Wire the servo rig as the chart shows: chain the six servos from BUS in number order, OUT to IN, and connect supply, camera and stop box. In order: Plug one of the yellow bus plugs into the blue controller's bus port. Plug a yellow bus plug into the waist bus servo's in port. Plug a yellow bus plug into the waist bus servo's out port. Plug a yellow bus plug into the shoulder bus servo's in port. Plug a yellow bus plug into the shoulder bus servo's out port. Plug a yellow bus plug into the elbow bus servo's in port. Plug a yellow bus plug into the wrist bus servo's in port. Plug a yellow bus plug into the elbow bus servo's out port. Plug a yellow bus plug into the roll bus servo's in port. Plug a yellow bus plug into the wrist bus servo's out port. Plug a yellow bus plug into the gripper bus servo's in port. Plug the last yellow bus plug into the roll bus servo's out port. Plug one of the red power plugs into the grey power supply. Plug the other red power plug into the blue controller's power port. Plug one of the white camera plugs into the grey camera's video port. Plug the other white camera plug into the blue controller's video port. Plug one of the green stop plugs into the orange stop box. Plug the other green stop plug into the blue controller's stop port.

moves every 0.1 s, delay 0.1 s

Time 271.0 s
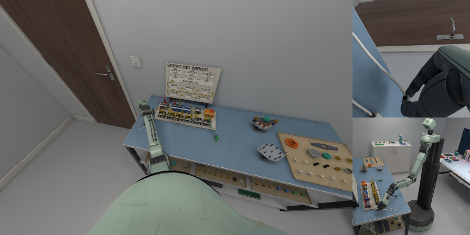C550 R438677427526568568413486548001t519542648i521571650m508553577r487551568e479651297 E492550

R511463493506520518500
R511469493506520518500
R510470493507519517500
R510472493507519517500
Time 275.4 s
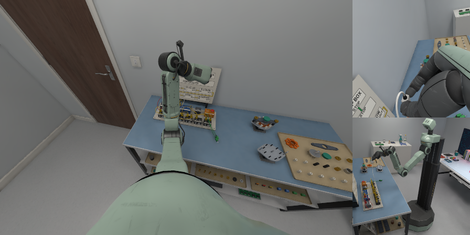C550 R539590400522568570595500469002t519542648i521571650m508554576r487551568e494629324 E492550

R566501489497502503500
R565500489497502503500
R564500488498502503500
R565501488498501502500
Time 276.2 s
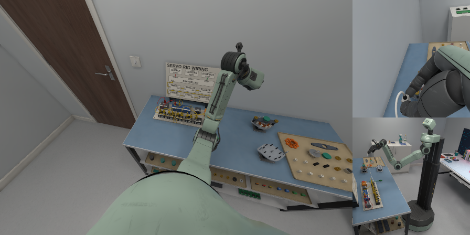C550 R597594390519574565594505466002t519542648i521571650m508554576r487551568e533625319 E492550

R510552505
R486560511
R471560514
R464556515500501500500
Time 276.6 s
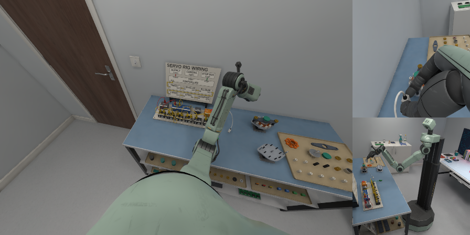C550 R599616392519574565594505466002t519542648i521571650m508554576r487551568e532635310 E492550

R461552516
R458548517
R454545519t502520493
R450540521
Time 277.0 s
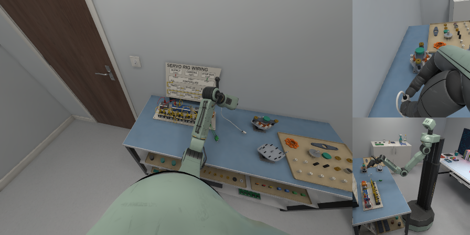C550 R581639400520574565594505465002t519542648i521571650m508554576r487551568e519646303 E492550

R448537523
R448535523
R450535523
R454536523
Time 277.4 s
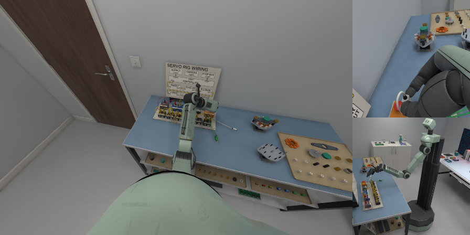C550 R559655410520573565594505465001t519542648i521571650m508554576r487551568e507649302 E492550

R460535522
R474530519
R488524514
R497514507500499501500
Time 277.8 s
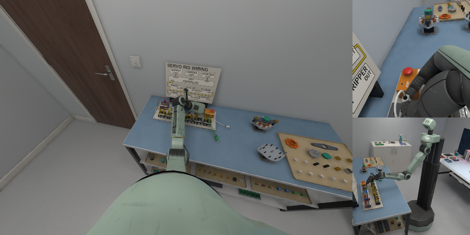C550 R544670419520573565594505465001t519542648i521571650m508554576r487551568e500648305 E492550

hold
R500499500
hold
R501500501501500501500
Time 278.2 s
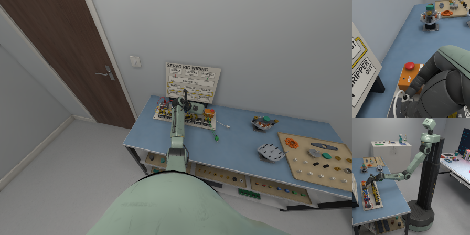C550 R544672420519574565594505466001t519542648i521571650m508554576r487551568e499647306 E492550

R505500507501500507500
R508501513502499513500
R508502515502499513500
R507505512502500511500t502519494
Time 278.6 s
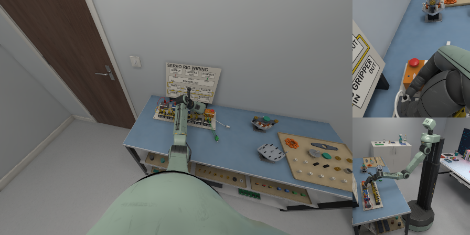C550 R545673424510574567593518467001t519542648i521571650m508554576r487551568e502645308 E492550

R504504507501500506500
R501504501
R501502499
R503502499
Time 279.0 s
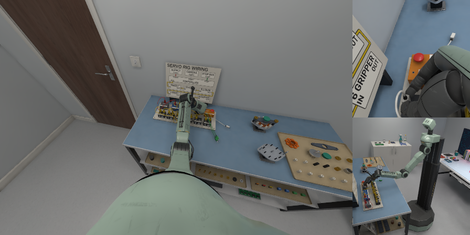C550 R547675427504574567591525467002t519542648i521571650m508554576r487551568e505642311 E492550

R504502500
R503502500500500499500
R499502500499500494500
R495503501497500488500
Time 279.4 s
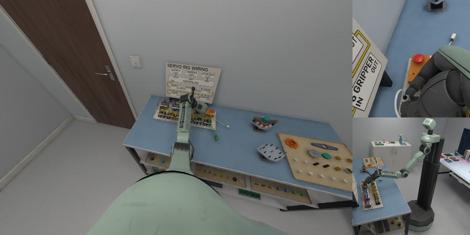C550 R548675427505573568591524467002t519542648i521571650m508554576r487551568e505642311 E492550

R493505501496500486500
R492506502496500486500
R495506502
R498505501499500497500
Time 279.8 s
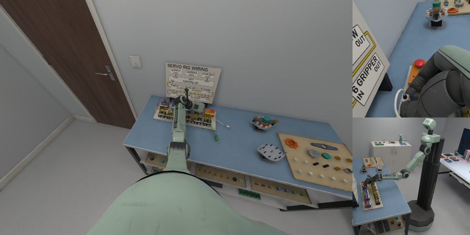C550 R546675427519574564594504467002t520542648i521571650m508554576r487551568e501642312 E492550

hold
hold
hold
hold
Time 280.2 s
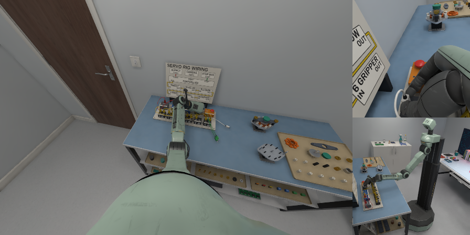C550 R545675427520574564594503467002t520542648i521571650m508554576r487551568e500642312 E492550

R499508501499500499500t502522492i504478492
R499510501t504530487i506471487
R499512500t504531487i506470486
R499513500499500500500
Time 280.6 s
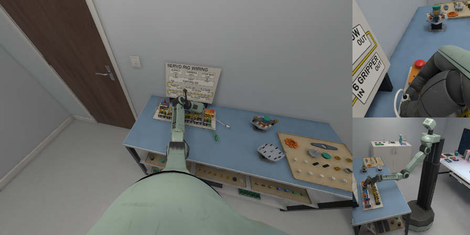C550 R545676427521574564594502467001t520542648i521571650m508554576r487551568e500642313 E492550

R500513501i506469486
hold
hold
R500504500499500500500t501524491i504477491
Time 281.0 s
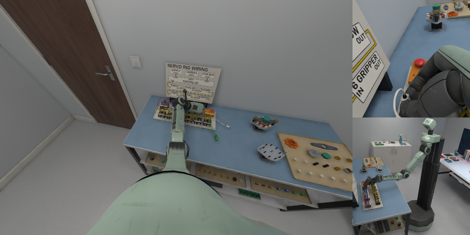C550 R545677428522573565594502467001t521542648i522570650m508554576r487551568e500642312 E492550

R500500500500500500500t500508498i501492498
R499499499t500499500i499500500
R499498498i500500499
R498496496i500500499
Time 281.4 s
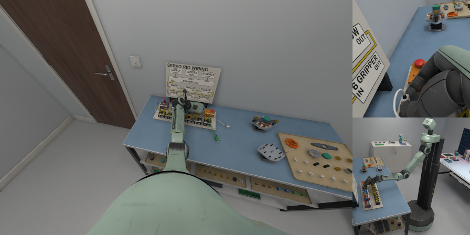C550 R545676426522573565594502467004t520541649i521572650m508554576r487551568e499642311 E492550

R497491493t500500499i500500499
R496481488t500499500i500501500
R497472486498499499500t500498500m500500502r500499502
R510469494490493496500m500498505r500499506
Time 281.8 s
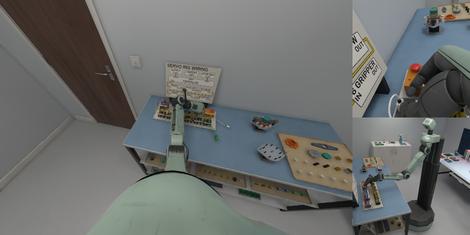C550 R544670422522573564594501467005t520540648i521573649m508554576r487551568e499645308 E492550

R524471504482487493500t499498500m500498509r500497508
R534479506477484491500i499501500m500499505r500498508
R538491502474482490500m500500503r500499506
R540497498474481490500m500500503
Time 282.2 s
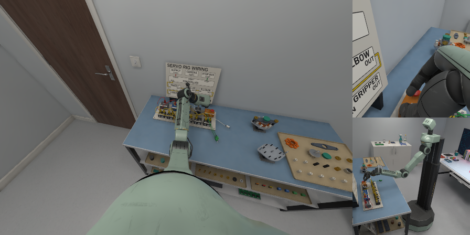C550 R555660422519587545598484489006t520538648i521574650m508552583r487548577e503641312 E492550

R539498494474481490500r500500502
R536499490474481490500
R534499488474481490500m500500503
R532502485473481489500
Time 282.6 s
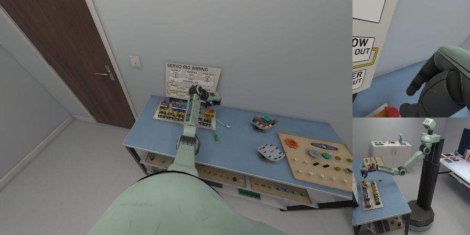C550 R572660418525596513592473527006t520538648i521575650m508552586r487548579e512636316 E492550

R530505482472480489500m500500503
R530508478472480489500
R527515471472480489500
R522522464471479489500
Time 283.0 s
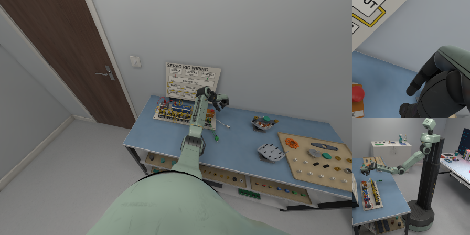C550 R586663408541590482574478564006t520538648i521575650m508552589r487548579e518635315 E492550

R517525466475482490500
R513526476482487493500
R509521486489492496500
R504510495495497498500
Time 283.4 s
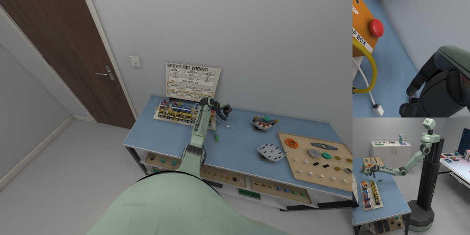C550 R594673394558575467554495584006t520538648i521575650m508552589r487548579e519643307 E492550

hold
R499499500
hold
R502506498500499499500t500498500i500501500
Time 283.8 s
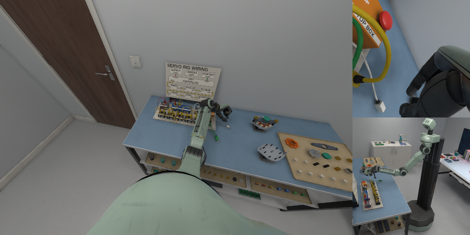C550 R595674393559573466553497585006t520538648i521575650m508552589r487548579e519644306 E492550

R506518494499497498500
R508527491498495497500
R508531490498494496500
R507529492499495496500
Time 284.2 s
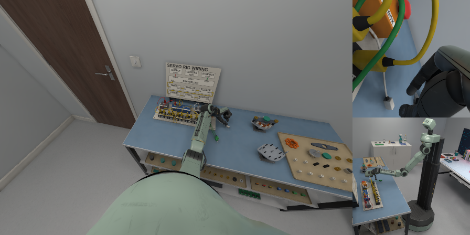C550 R597683391563570468548497587009t519536648i521575650m508552589r487548579e519647302 E492550

R505524495
R502515498
R501507499
hold
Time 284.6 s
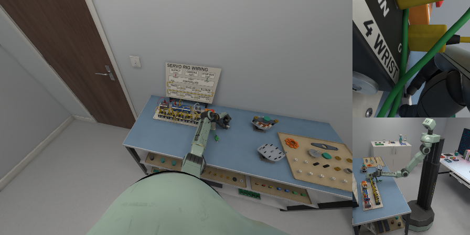C550 R599692389566568469546496589009t519536648i521575650m508552589r487548579e519650298 E492550

hold
Rt500501500
Rt500504500i500497500
hold
Rt500504500i500496500
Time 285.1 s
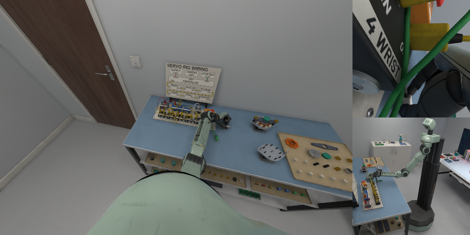C550 R599692389566568469545496589006t519538648i521574650m508552589r487548579e519650298 E492550

Rt500503500i500496500
Rt500503500i500496500
Rt500503500i501496500
Rt500499500i500499500
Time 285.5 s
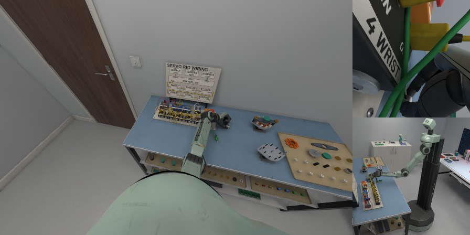C550 R599692389566568469545496589001t519541648i521570650m508552589r487548579e519650298 E492550

Rt501510497i502490497m500500498r500500498
Rt503521492i504479491m500500496r500500496
Rt504529488i505473487
Rm500500496r500500496
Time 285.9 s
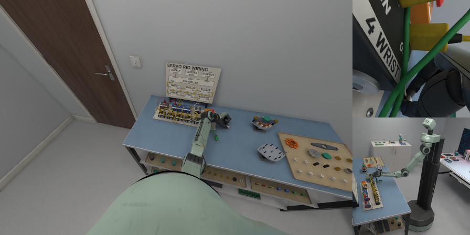C550 R599691389566568469545496589000t519543648i523568650m508552587r487548577e519650298 E492550

Rt504528489i504474488m500500496r500500497
Rm500500496r500500497
Rm500500496r500501497
Rm500500496r500501497
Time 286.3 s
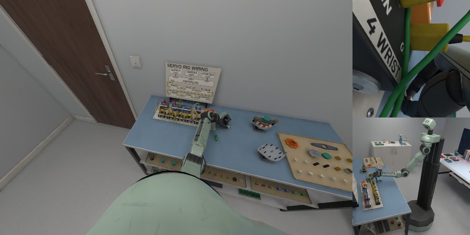C550 R599692389566568469545496589000t518543648i522567649m508552582r487548573e519650298 E492550

R499497500
R498483501500499501500m500500497r500501497
R496468502501499504500
R490455506504500509500t506528488m500501498r500501498
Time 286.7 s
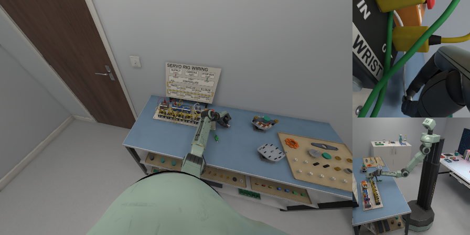C550 R599687389566569470545496589000t518543648i522567649m508552578r487550569e519650298 E492550

R484448509506500514500r500502499
R477448513507499519500
R472452515507499522500
R464461517508499523500
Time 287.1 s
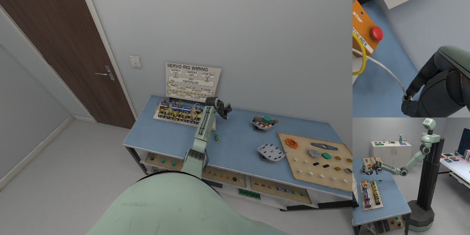C550 R590666394548585479544498590000t518544648i522568649m508553577r487552568e521646302 E492550

R458471518509499525500
R453482519510499527500
R452489519510499528500
R451493519510498528500
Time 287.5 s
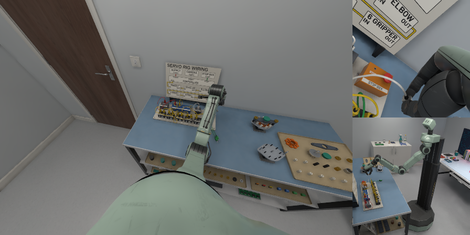C550 R569655403514599492542501591000t518544648i522568649m508553577r487552568e524640308 E492550

R451495519511498528500
R452499522510498528500
R454505526510499527500
R460513533510499525500t507528489m500501499
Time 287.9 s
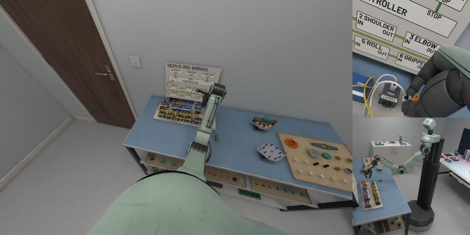C550 R546654413474596507538504592000t518544648i522568649m508553577r487552568e525639309 E492550

R466522537509499523500
R472527536508499520500
R476530532507500517500
R481528524505501512500
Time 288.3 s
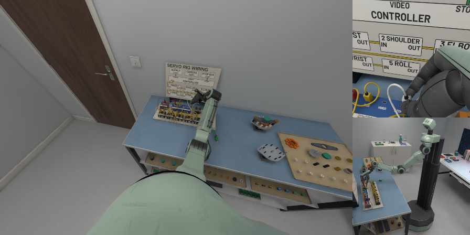C550 R530663429445582516534505594000t519543648i522568649m508554576r487552568e524637311 E492550

R485525514504501507500
R490516507
R496507502
Rt504528489i505473488
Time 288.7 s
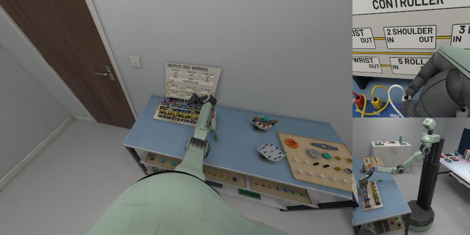C550 R524671435438576519534504594000t519543648i522568649m508554576r487552568e523636313 E492550

hold
R500501500500500501500
R496503501500500506500t504524491i504476490
R491505502501499513500t504523492i503477491
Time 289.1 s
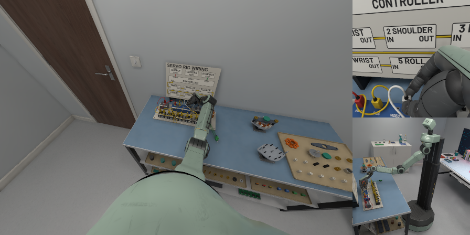C550 R524672435436575520534504594000t518544648i523568650m508554576r487552568e523636313 E492550

R490506503501499514500t504522492i504479491
R491507503501500512500t505521493i504479492
R493507502501500507500
R497507500500500503500t504520493i502480492
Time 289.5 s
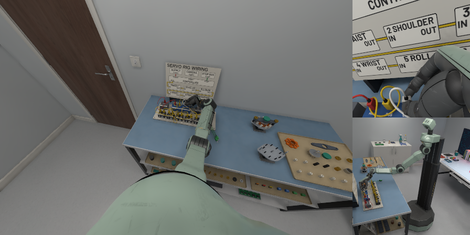C550 R519674436423561520532510594000t517543648i523567650m508554576r487552568e525634314 E492550

R501503499
R503502499
R503502499
R503502498i504481493
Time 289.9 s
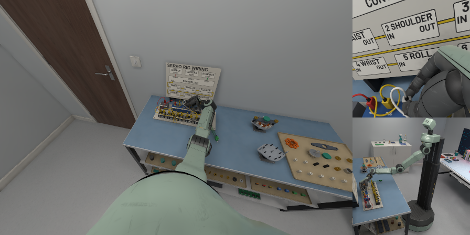C550 R520675436423560520532510594000t517543648i522567650m509554576r487552568e526633315 E492550

R500502499499500495500
R496502500497500489500t504520494
R493502501496500486500i501481492
R492503502497500486500
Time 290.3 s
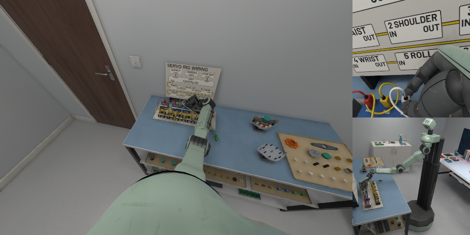C550 R519676436430569518533509594000t518543648i525567650m508554576r487552568e524634315 E492550

R494504501498500490500
hold
hold
R498508500498500499500
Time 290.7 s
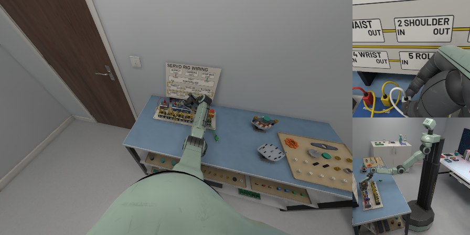C550 R518675437438576517534506594000t517542649i522566650m508554576r487552568e521635315 E492550

R498510501497500498500t505530488i505474488
R498512501t506533486i506470486
R498514500t506534485i506470485
hold
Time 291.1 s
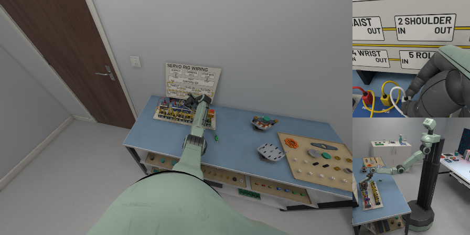C550 R518677437439578516534508594000t518543649i522566650m508554576r487552568e520634317 E492550

hold
R499505500t505533486
R500500500500500500500t504525490i504478490m500500502r500499502
R501499500t502509497i501494497m500498508r500499506
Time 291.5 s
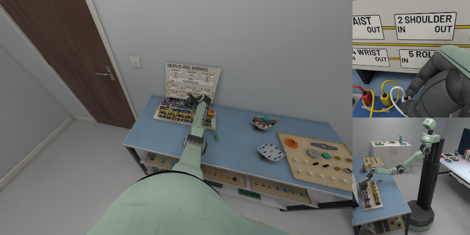C550 R518677437439578516534508594000t518542649i522566650m508554576r487552568e520634316 E492550

R502498499t502498500i499506500m500497510r500497510
R504495499t502497500i499507500m499499510r500497508
R508490499t502497500i499507501r500499506
R512480497t501498500i499504501m500500503r500500503
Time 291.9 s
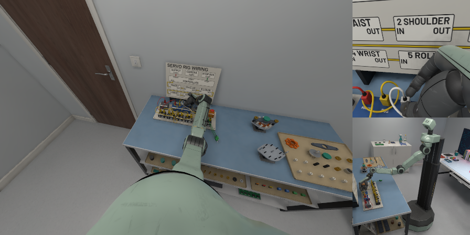C550 R519675436439577516534508594003t519540649i521572650m508552587r487548578e521634315 E492550

R517471495499501499500i500501500m500500502
R529466494494504494500i500499500
R539468491489507487500t500501500
R542479479484510482500
